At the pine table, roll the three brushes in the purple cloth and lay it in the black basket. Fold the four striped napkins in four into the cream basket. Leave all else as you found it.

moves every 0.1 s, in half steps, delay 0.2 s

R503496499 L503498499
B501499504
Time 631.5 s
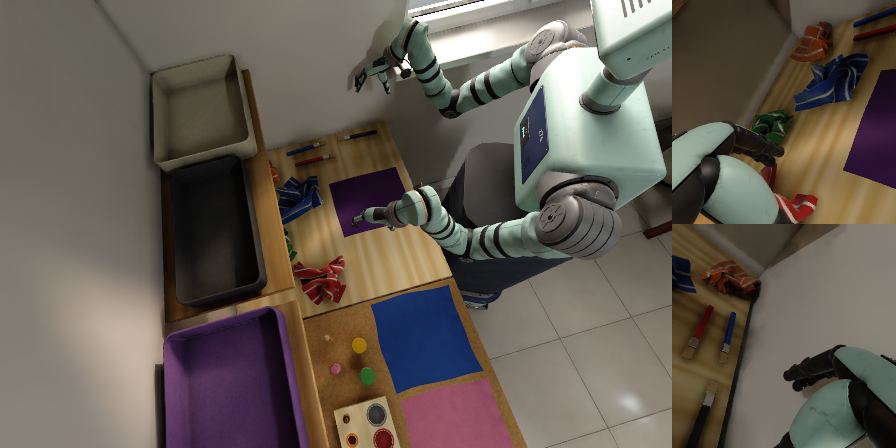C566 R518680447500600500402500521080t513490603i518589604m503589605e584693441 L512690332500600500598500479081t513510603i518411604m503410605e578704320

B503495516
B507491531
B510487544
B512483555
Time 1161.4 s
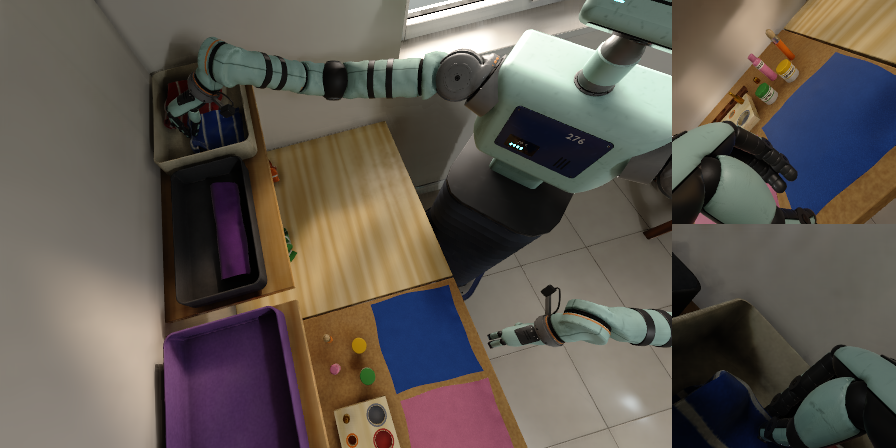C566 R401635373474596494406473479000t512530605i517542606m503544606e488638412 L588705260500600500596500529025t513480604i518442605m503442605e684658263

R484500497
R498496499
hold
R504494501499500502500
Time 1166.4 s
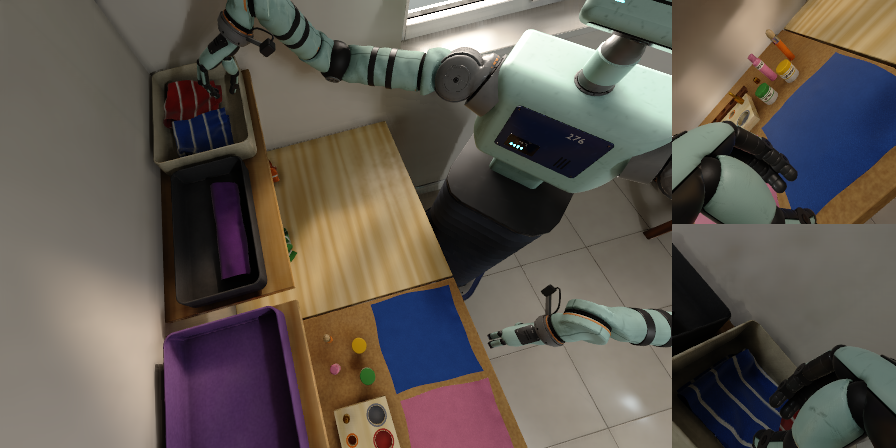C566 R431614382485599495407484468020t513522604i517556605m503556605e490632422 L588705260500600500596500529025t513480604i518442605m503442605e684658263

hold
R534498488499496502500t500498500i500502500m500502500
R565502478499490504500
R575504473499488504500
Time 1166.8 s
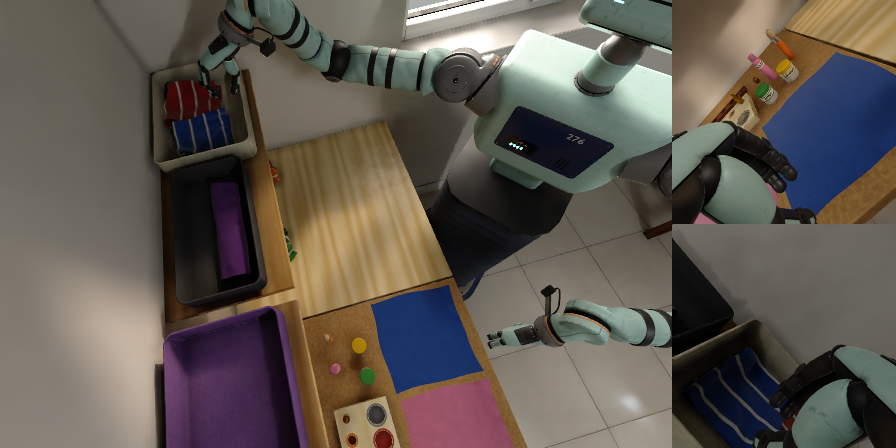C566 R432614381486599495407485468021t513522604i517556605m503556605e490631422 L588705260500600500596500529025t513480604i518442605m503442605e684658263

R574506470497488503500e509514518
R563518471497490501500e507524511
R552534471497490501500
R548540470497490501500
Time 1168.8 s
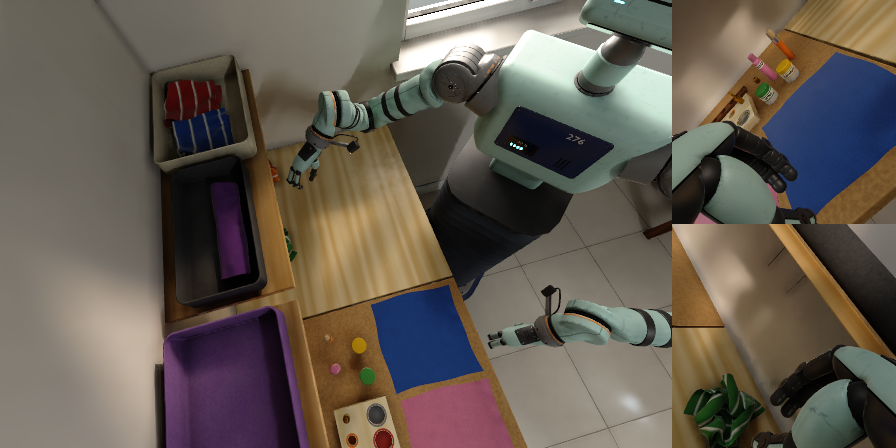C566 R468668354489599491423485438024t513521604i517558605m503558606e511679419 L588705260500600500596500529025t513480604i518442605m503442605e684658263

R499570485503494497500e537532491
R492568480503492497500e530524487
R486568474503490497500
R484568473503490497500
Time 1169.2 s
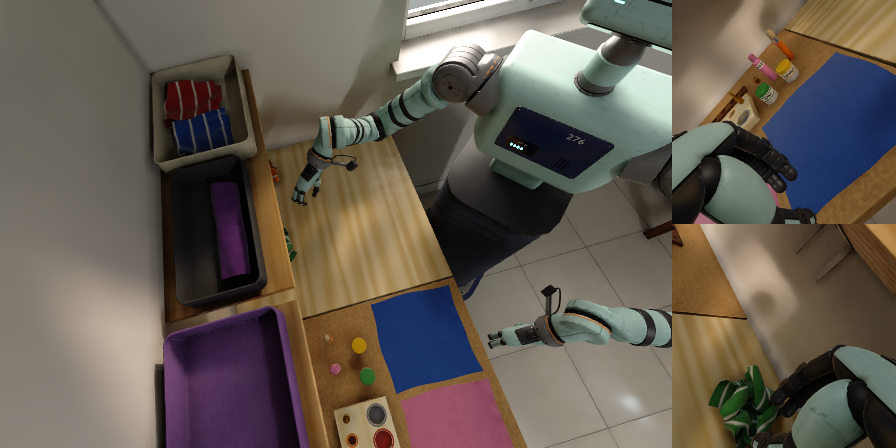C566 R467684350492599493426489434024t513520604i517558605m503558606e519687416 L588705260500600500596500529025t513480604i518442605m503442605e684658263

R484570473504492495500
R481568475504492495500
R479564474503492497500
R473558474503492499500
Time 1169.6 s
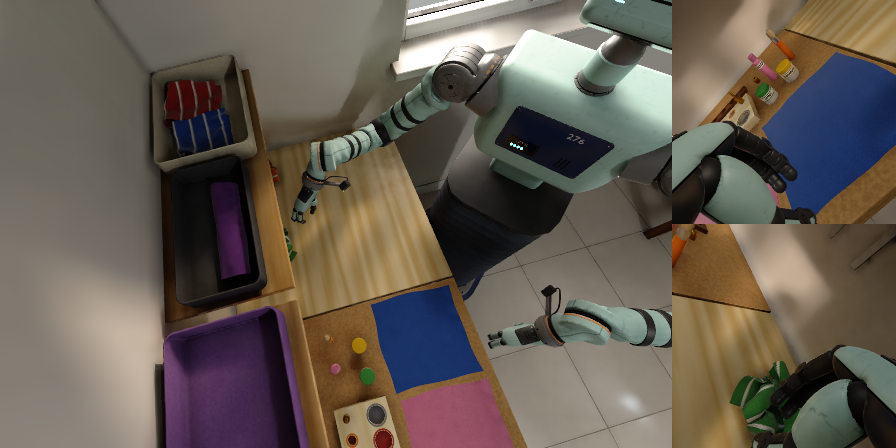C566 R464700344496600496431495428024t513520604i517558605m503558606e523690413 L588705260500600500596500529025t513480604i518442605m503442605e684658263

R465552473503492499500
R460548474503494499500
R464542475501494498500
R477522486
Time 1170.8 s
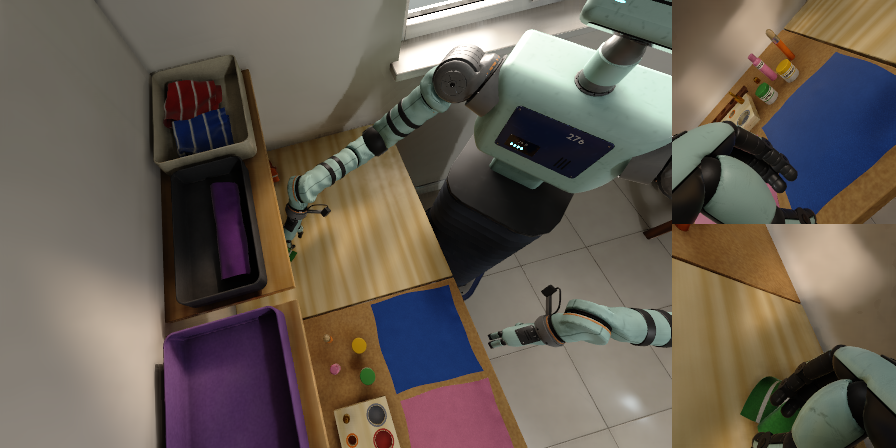C566 R451721333500600500440500420024t513520604i517558605m503558606e517687402 L588705260500600500596500529025t513480604i518442605m503442605e684658263

R486522480500486500500
R493516489499494502500
R498514493497496501500
R497512495500496500500
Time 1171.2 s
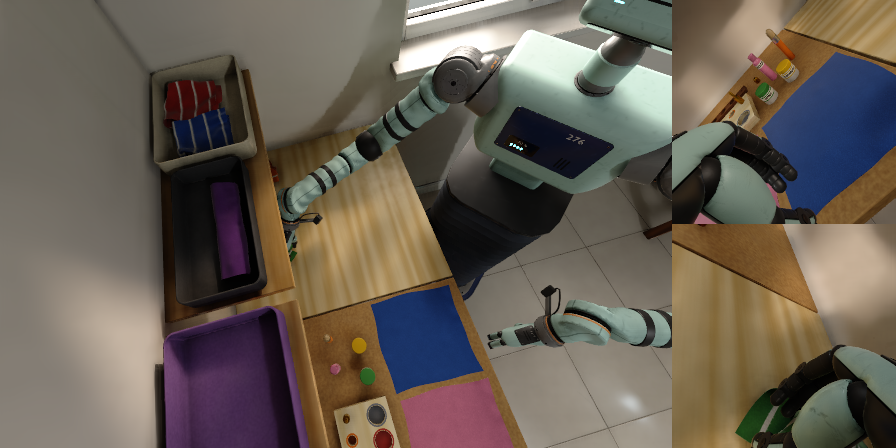C566 R447727328500600500450500413024t513520604i517558605m503558606e512683395 L588705260500600500596500529025t513480604i518442605m503442605e684658263

R499512497500498500500
R500512500
R502512501
R502512501
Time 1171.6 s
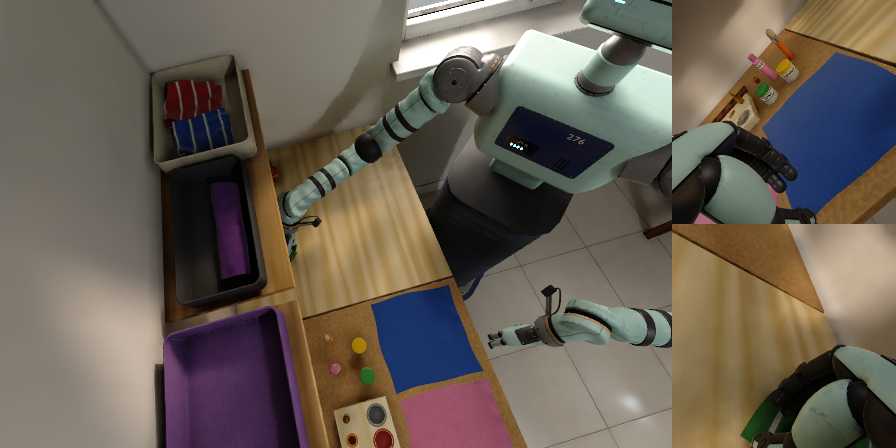C566 R446732327500600499453499412024t513520604i517558605m503558606e511683393 L588705260500600500596500529025t513480604i518442605m503442605e684658263

R501506503
R501502503i500501500
Rm500501500
hold
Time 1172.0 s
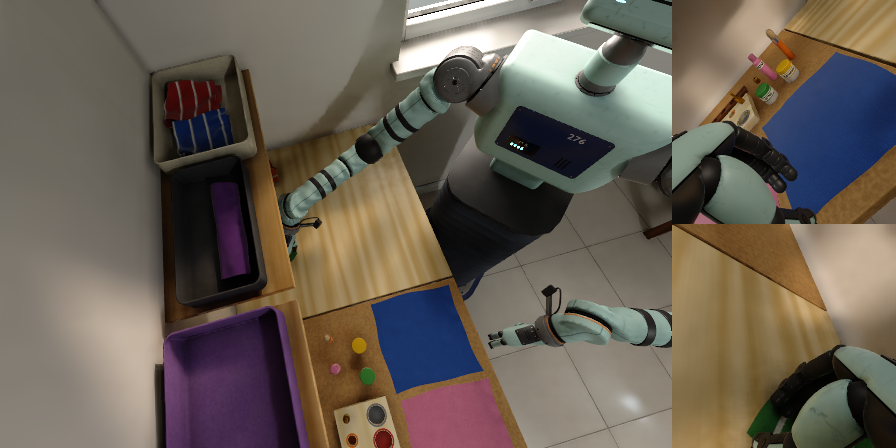C566 R446734327499600499453499412024t513521604i517558605m503558605e512683392 L588705260500600500596500529025t513480604i518442605m503442605e684658263

Rt500503500i500498500m500498500
Rt500504500i500496500m500496500
hold
Rt500505500i500496500m500496500
Rt500505500i500496500m500496500
Ri500496500m500496500
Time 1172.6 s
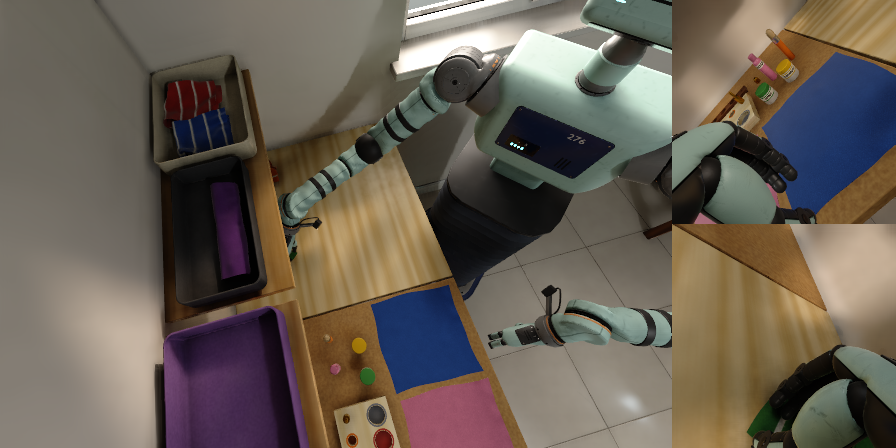C566 R446734327500600499453499412020t513522604i517555605m503555605e511683392 L588705260500600500596500529025t513480604i518442605m503442605e684658263

Rt500506499i500496500m500495500
Rt500507499i500496500m500495500
Ri500496500m500495500
Rt500505500i500495500m500495500
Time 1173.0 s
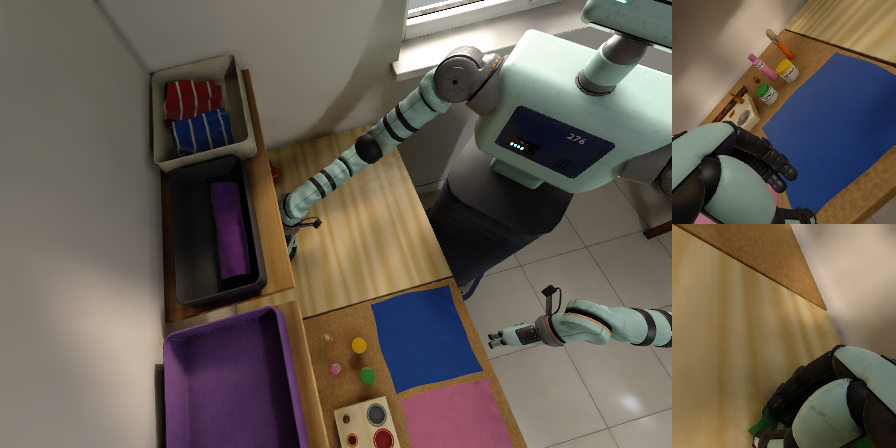C566 R446733327500600500453499412014t513523605i517550605m503550605e511683392 L588705260500600500596500529025t513480604i518442605m503442605e684658263

Rt500504500i500495500m500495500
Rt500504500i500495500m500495500
Rt500504500i500495500m500495500
Rt500505500i500495499m500495500
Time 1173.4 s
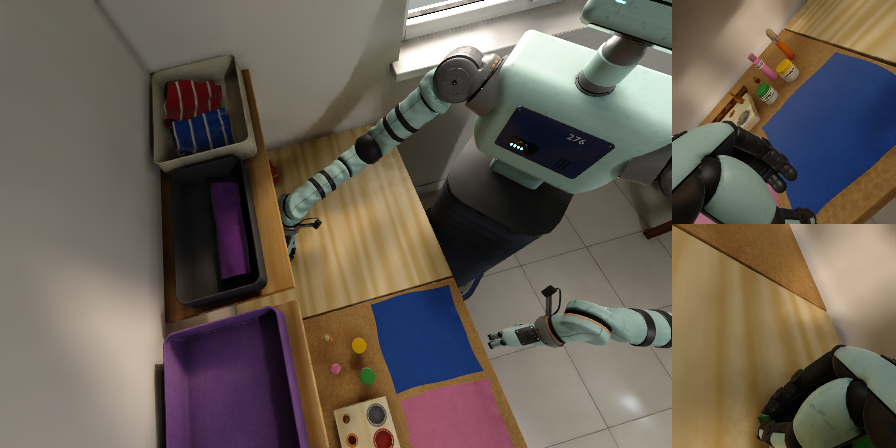C566 R446733326499600499453499412002t513530604i517545605m503544605e511683392 L588705260500600500596500529025t513480604i518442605m503442605e684658263

Rt500506500i500494498
Rt500505499i500496499m501498499
Rt501511497i499493498m501496498
Rt501515495i499491496m501494497
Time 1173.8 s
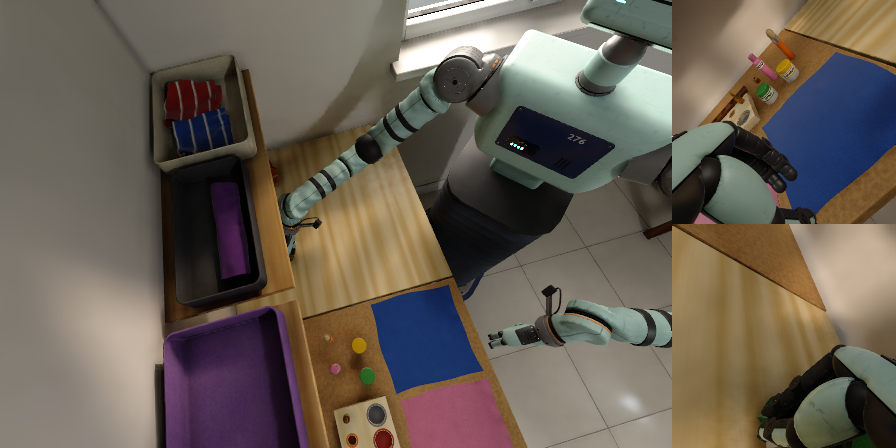C566 R446733326499600499453499412000t513530606i518542605m503541606e511683392 L588705260500600500596500529025t513480604i518442605m503442605e684658263

R503502503
R506492500i499492497
R510480495
R511472493500502500500
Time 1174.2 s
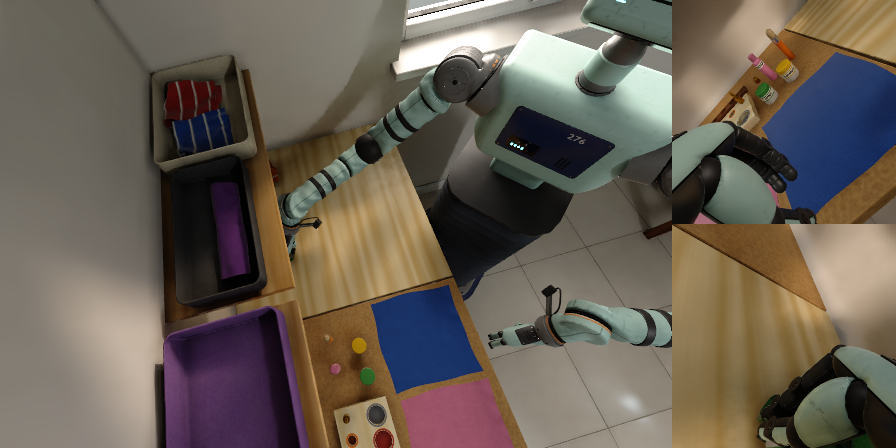C566 R446733327499600499453499412000t513530606i518540605m503541606e512683392 L588705260500600500596500529025t513480604i518442605m503442605e684658263

R513470492500504500500e508506496
R525472483500506500500
R539474473500508500500
R544476471500508500500
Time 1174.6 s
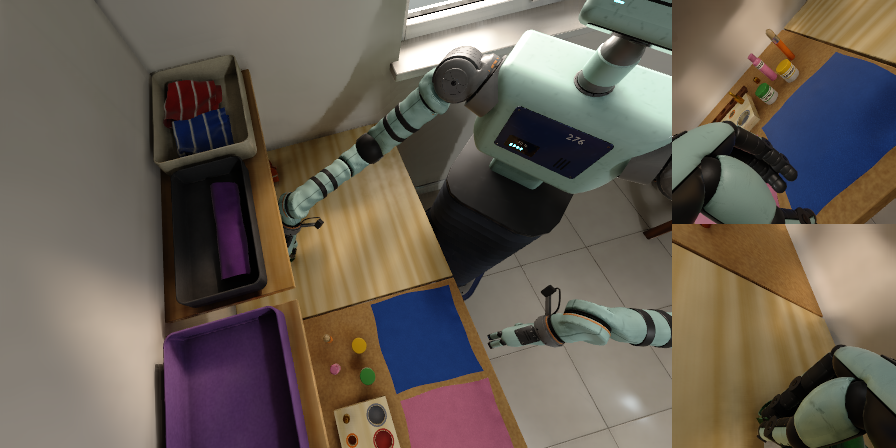C566 R448729325500600500451499413000t513530606i517541605m503541606e513684393 L588705260500600500596500529025t513480604i518442605m503442605e684658263

R544478469500508500500
R547486474500510500500
R551494479500512500500
R551496481500512500500
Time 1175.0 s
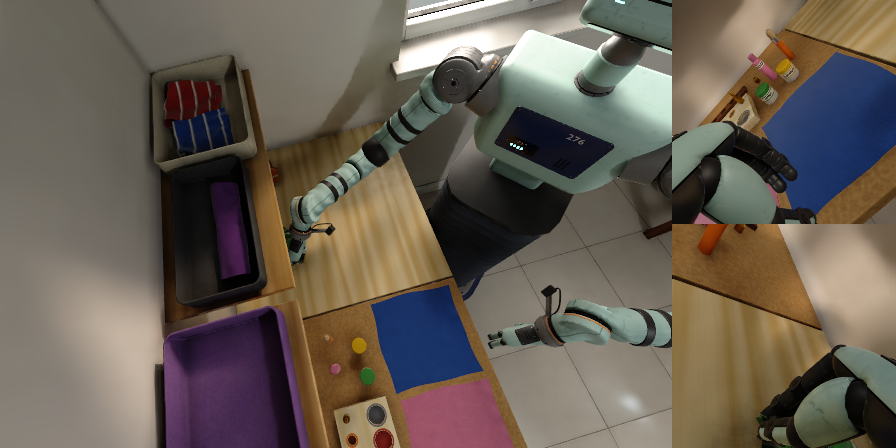C566 R457724318499600500446499416000t513530606i517541605m503541606e517687391 L588705260500600500596500529025t513480604i518442605m503442605e684658263

R551496479500512500500
R553498480500512500500
R553498480500512500500
R550498483501512498500
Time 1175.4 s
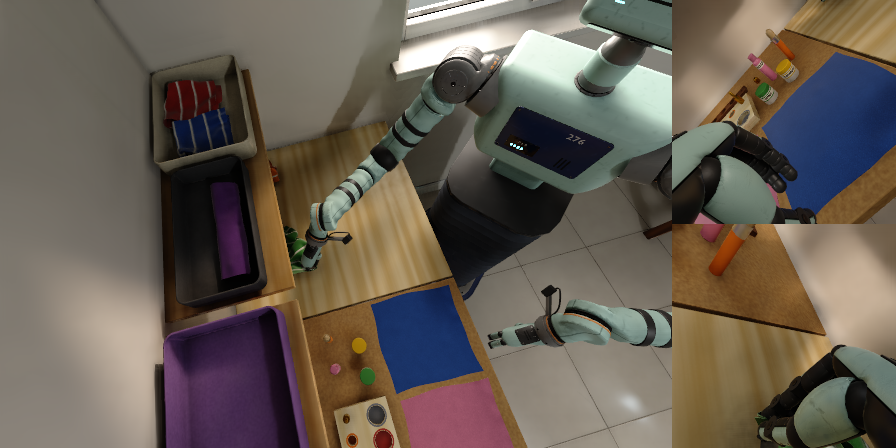C566 R468723313499600500438499421000t513530606i517541605m503541606e524692389 L588705260500600500596500529025t513480604i518442605m503442605e684658263

R549500487501514498500
R548502489501514498500e531512489
R550504490503514497500e519506494
R551504488503516497500e512504496
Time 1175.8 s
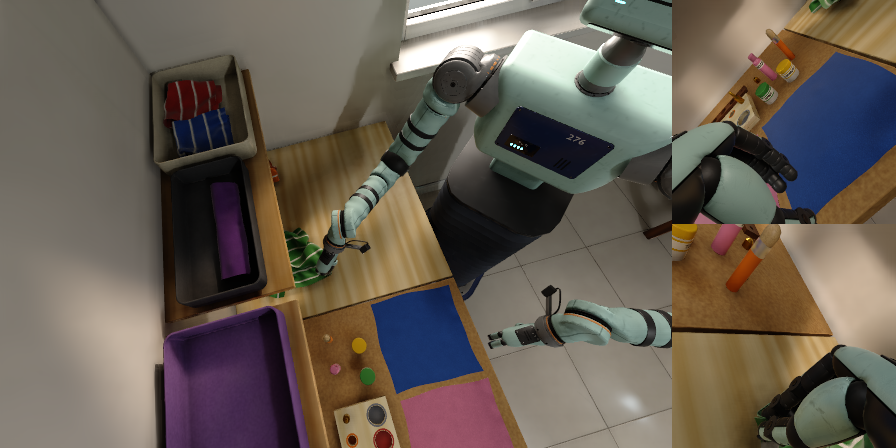C566 R479724309500600500430500428000t513530606i517541605m503541606e533696386 L588705260500600500596500529025t513480604i518442605m503442605e684658263

R548504489501516496500e510502497
R539504490503512497500e503502497
R532506494503512497500e497498495
R527506494501512496500e497498497
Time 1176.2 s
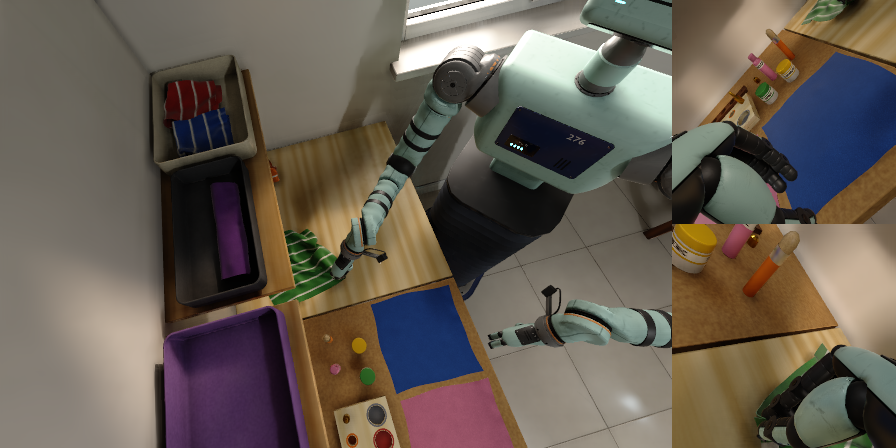C566 R490725306502600502422503437000t513531606i517541605m503541606e537697386 L588705260500600500596500529025t513480604i518442605m503442605e684658263

R527506494502512494500e496496494
R527506494504512495500e494498492
R525506494503510497500e496498492
R519508494501508496500e501498492
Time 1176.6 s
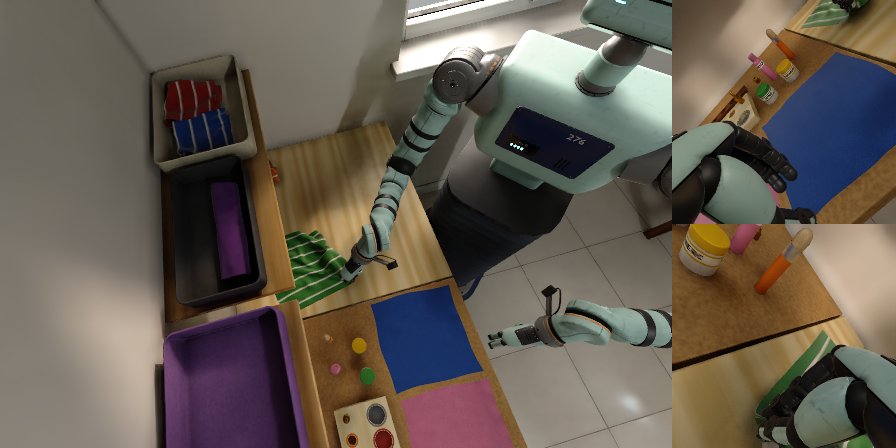C566 R497727305505600503417506445000t513531606i517541605m503541606e536697385 L588705260500600500596500529025t513480604i518442605m503442605e684658263

R512508496501506496500e503498491
R508508494501504498500e498498493
R506510494501504498500e494496494
R501508496e491496495
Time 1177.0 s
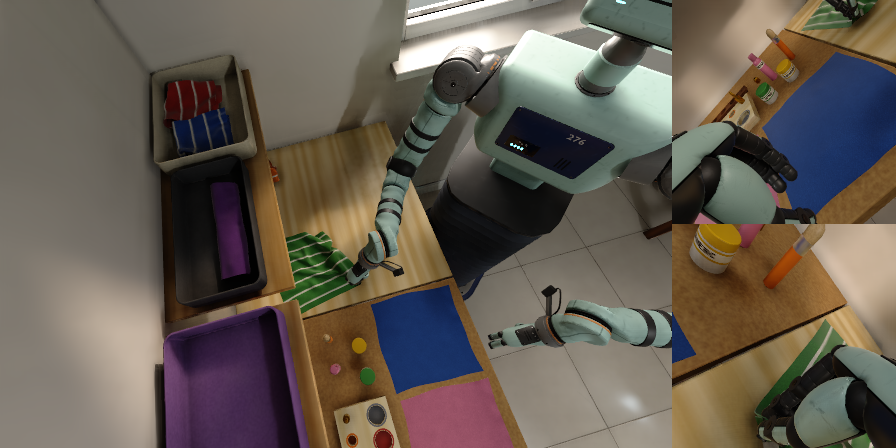C566 R501729303508600505414509450000t513531606i517541605m503541606e536696383 L588705260500600500596500529025t513480604i518442605m503442605e684658263

R495506496
R493506496
R495504496
R496502499
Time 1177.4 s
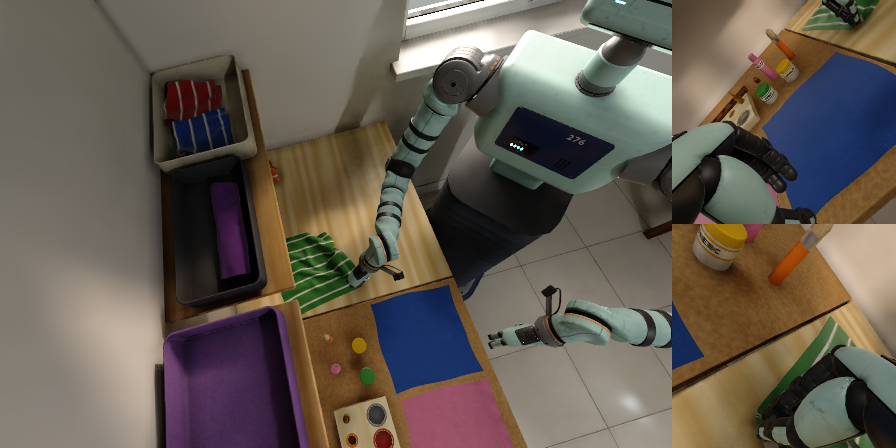C566 R501732301509599505413510452000t513531606i517541605m503541606e535696382 L588705260500600500596500529025t513480604i518442605m503442605e684658263

hold
hold
R501498503
hold
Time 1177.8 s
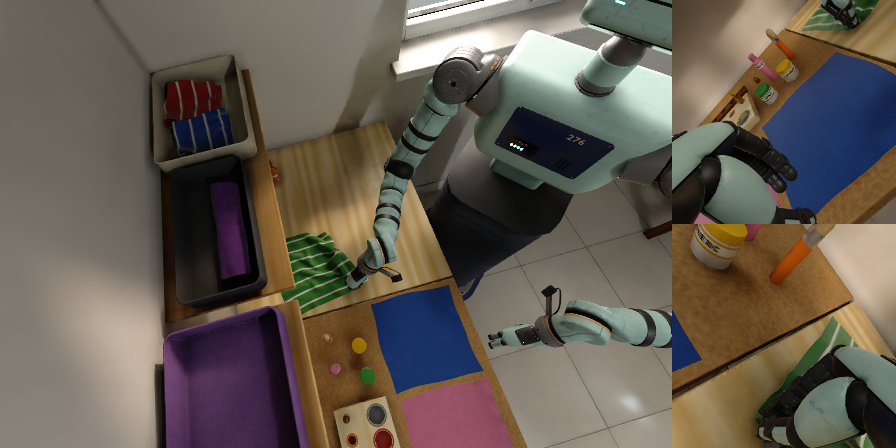C566 R501733301509600505413510452000t513531606i517541605m503541606e534695381 L588705260500600500596500529025t513480604i518442605m503442605e684658263

hold
hold
R499498504
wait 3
Rt500512496i500494498m500496498
Rt500503498i500504500m500505499
Rt500493499i500514501m500514499
Rt499489499i500518500m501517499
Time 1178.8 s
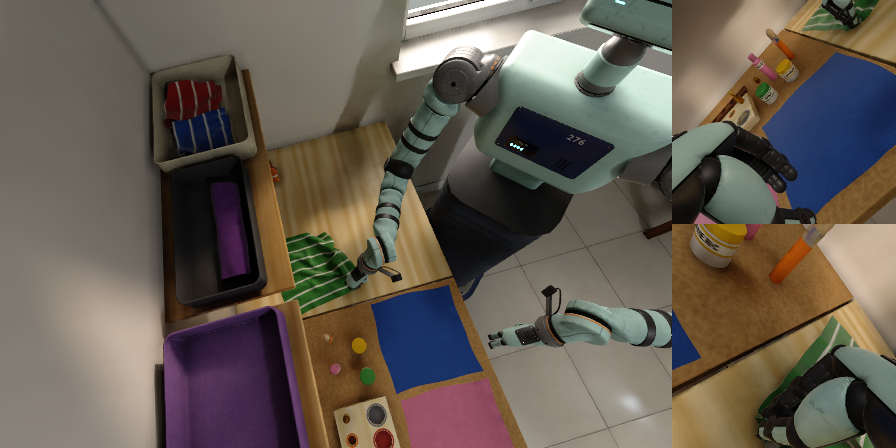C566 R500733301509600505413510452000t513530606i518541605m503541606e534695382 L588705260500600500596500529025t513480604i518442605m503442605e684658263

Rt499488499i500517499
Rt500493500i500512499m500508500
Rt500497500i500505500
Ri500501500
